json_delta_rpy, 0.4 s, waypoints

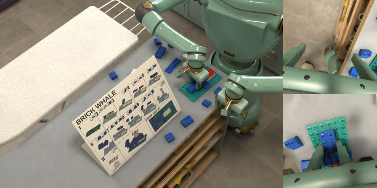R 475 -36 883, 0 0 -100, -28 -96 0, 31. L 554 165 914, -1 1 -100, -20 -98 0, 110. Base. Camera 1298 337 2179, -42 -36 -83, -54 84 -8

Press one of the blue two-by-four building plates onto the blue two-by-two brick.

{"right": {"position": {"x": -0.2, "y": -0.5, "z": -9.0}, "rotation": {"roll": 0.0, "pitch": 0.1, "yaw": -0.1}, "grip": 0.19}, "left": {"position": {"x": 0.0, "y": -0.1, "z": 0.0}}, "base": {"forward": 0.0, "left": -0.1, "turn_left": 0.0}}
